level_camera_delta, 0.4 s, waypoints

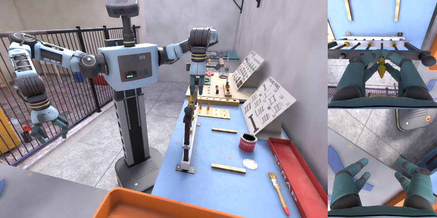R -469 396 531, 0 100 0, 93 0 37, 59, tips 19 -38 131, 19 37 131, -19 37 131, -19 -37 131. L 138 269 661, 0 100 0, -26 0 -97, 0, tips 18 4 130, 19 -8 131, -19 -13 131, -19 11 131. Base. Camera 618, -1 47 88, 100 3 0

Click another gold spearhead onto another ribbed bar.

R500500500500500500501t500500500i500500500m500500500r500500500 L501518501498500501500t500488494i500518490m500518491r500481490 B500500500
